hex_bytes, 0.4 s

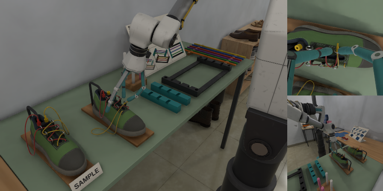R -68 490 741, -24 97 10, 44 20 -88, 76, tips 0 -13 200, 12 6 200, -93 53 196. Camera 1419, 0 54 84, 100 -1 0

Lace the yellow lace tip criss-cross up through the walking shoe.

82F7F2818800800801914800800800800800800800800800
